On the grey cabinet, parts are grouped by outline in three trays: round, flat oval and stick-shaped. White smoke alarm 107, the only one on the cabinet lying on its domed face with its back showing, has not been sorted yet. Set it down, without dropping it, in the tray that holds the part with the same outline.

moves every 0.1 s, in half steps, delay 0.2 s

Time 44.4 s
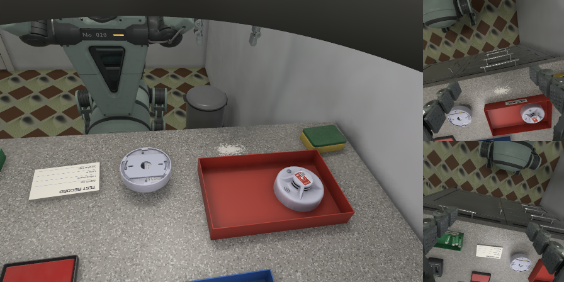C543 R415572413500600500598500518116e342551430 L517578414500600500598500518116e532549492

hold
L491504486497504501500
L478510468490510502500
L468516449485514503500
L462522435480520503500
L460526427478522504500
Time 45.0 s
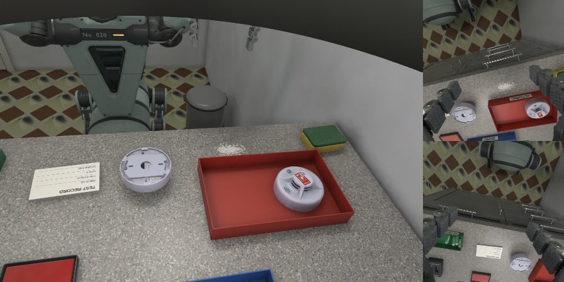C543 R415572413500600500598500518116e342551430 L513580408498600494599502511116e532549489

L459528428478522504500
L456528429476522503500e517528468
L452528427475522505500e517530464
L455530426477522506500
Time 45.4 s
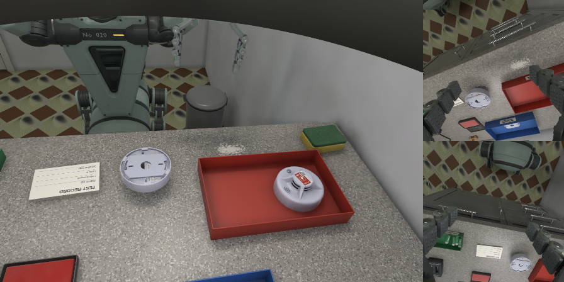C543 R415572413500600500598500518116e342551430 L503586392494597478600505493116e533553482

L456532425477524506500
L458534426475524505500
L460536427475522505500
L460536427475522505500
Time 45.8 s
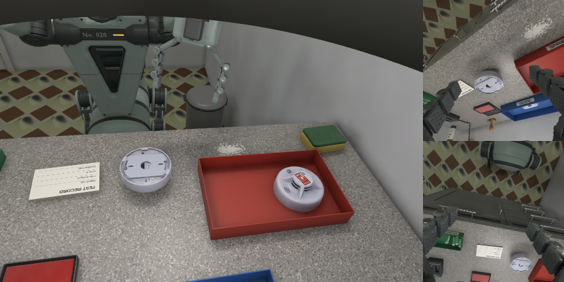C543 R415572413500600500598500518116e342551430 L494593375485592464597505475116e533557474

L460538427475522505500
L465536434478520504500
L469532443480518503500
L476524456485514503500
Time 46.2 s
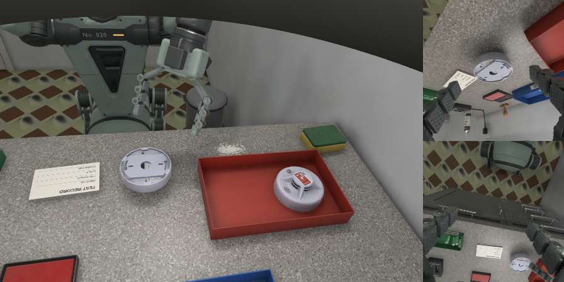C543 R415572413500600500598500518116e342551430 L485602359476584452591503459116e533562466

L483520468487510502500
L490512481492506502500
hold
L498500499
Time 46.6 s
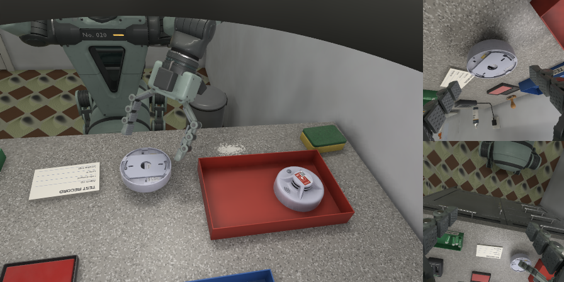C543 R415572413500600500598500518116e342551430 L481606352470579447587500451116e533566462

hold
hold
L497510496
L493526487498502499500
L489538483
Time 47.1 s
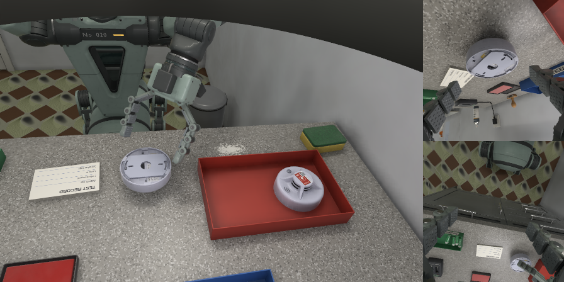C543 R415572413500600500598500518116e342551430 L480607351470579447587500451116e533566461

L489542483
L491538486
L496530491
L498522495
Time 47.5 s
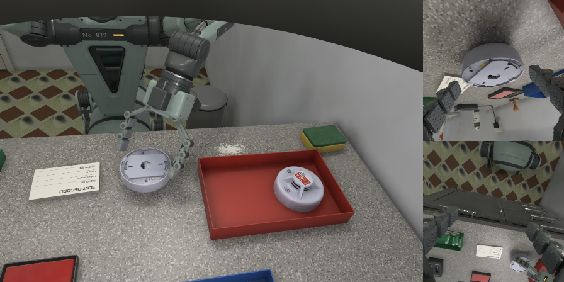C543 R415572413500600500598500518116e342551430 L478616348470579447587500450116e532569458

L497514496
L498510499
L500504500
hold
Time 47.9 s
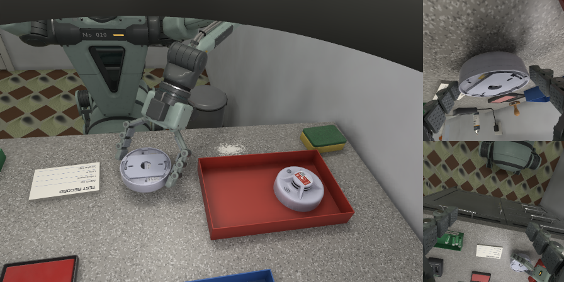C543 R415572413500600500598500518116e342551430 L477619347470579446587500450116e532570457

L500500500500500500472
L500500500
hold
hold
hold
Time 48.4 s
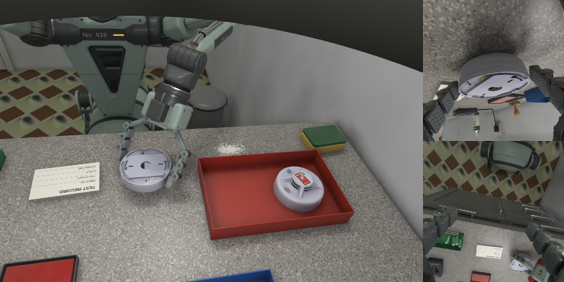C543 R415572413500600500598500518116e342551430 L477619347470579446587500450112e532570457

hold
hold
hold
L500496500
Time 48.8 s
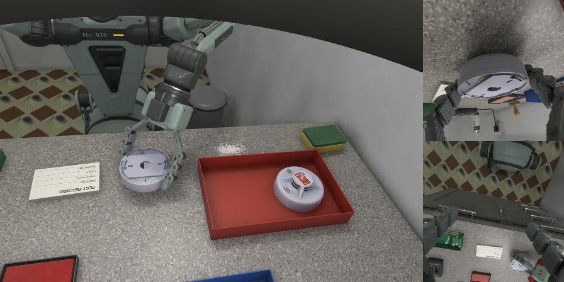C543 R415572413500600500598500518116e342551430 L477619347470579446587500450100e532570457

L500482500
L503464499
L513442498
L527432496
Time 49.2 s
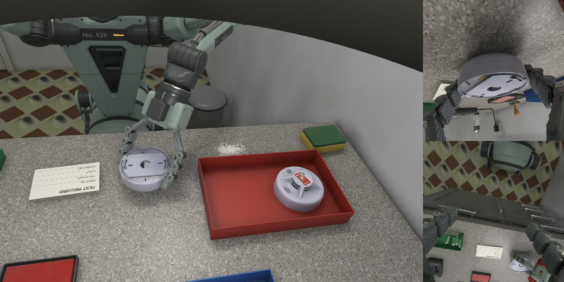C543 R415572413500600500598500518116e342551430 L478617347470579447587500450100e532569457

L540446492
L541470490
L526490493
hold
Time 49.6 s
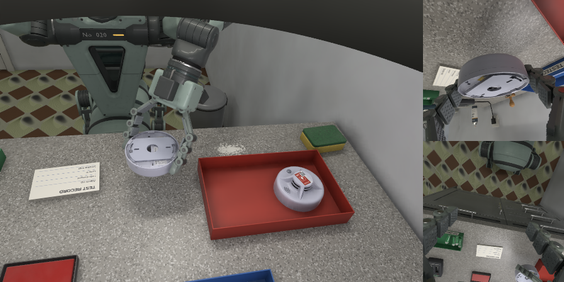C543 R415572413500600500598500518116e342551430 L484605346469579447587500450100e531568458

L500498500
hold
L504500500
L525500495
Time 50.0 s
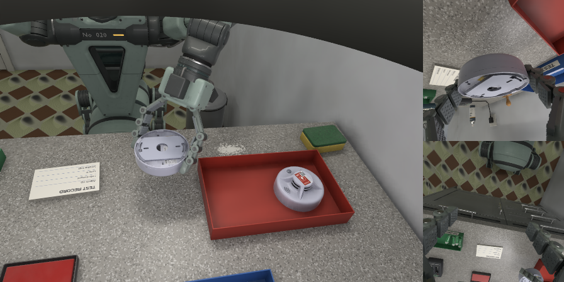C543 R415572413500600500598500518116e342551430 L486604345470579446587500450100e532568458

L550500490
L573498486
L589498481
L594500480
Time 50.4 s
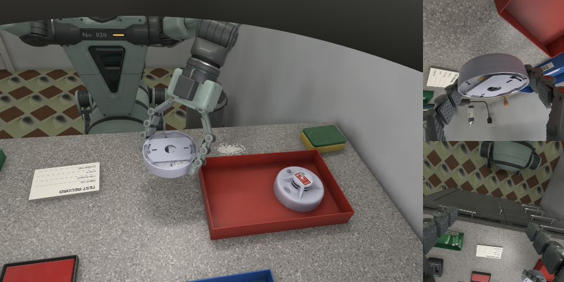C543 R415572413500600500598500518116e342551430 L494604344469579447587500450100e533571458

L597502479
L598504477
L593512479
L565530484
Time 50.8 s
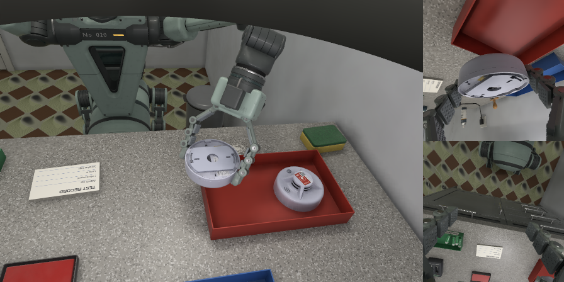C543 R415572413500600500598500518116e342551430 L513604340469579447586500450100e534575455

L537544490
L515546497
L503542499
L499534502
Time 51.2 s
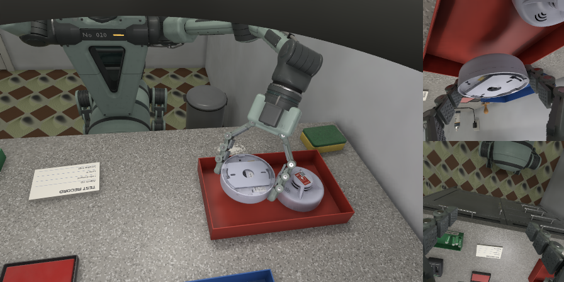C543 R415572413500600500598500518116e342551430 L528612336469579447587500450100e535581451

L501526503
L504514502
L502506501
L500504500
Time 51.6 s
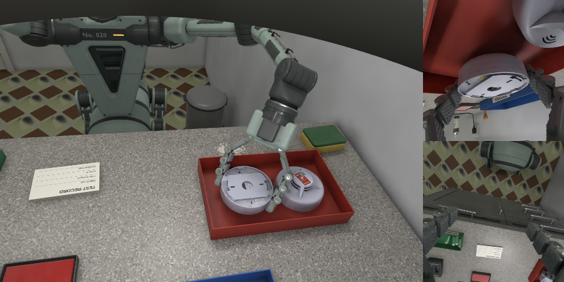C543 R415572413500600500598500518116e342551430 L529619336470579446587500450100e537583453

hold
hold
L500504500500500500517
hold
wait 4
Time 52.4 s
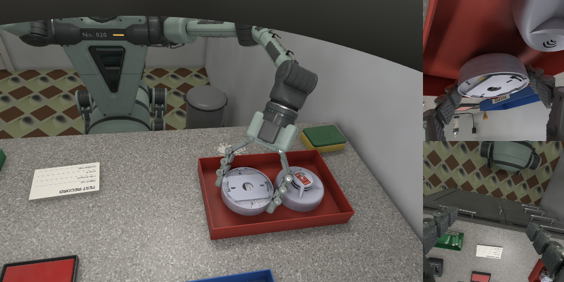C543 R415572413500600500598500518116e342551430 L529619336469579446587500450102e537584453

hold
hold
L500496500
L500482504
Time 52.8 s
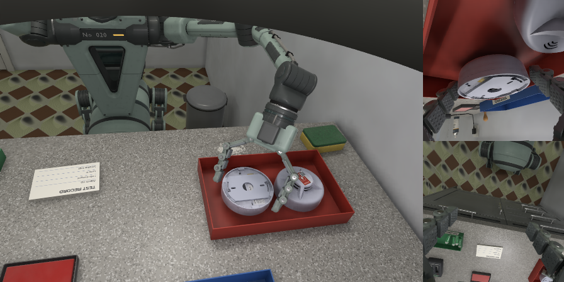C543 R415572413500600500598500518116e342551430 L529619336469579446587500450116e537584453

L503462511
L512440520
L518424530
L521422538
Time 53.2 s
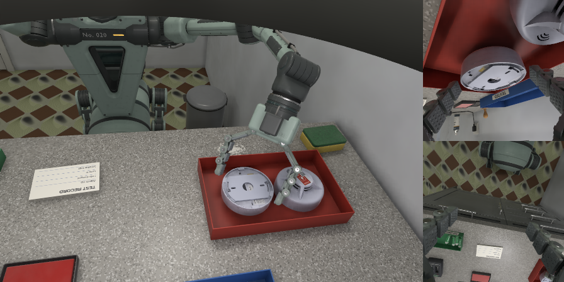C543 R415572413500600500598500518116e342551430 L530611339470579446587500450116e537581454

L521430541
L521442538
L518458530
L511480517
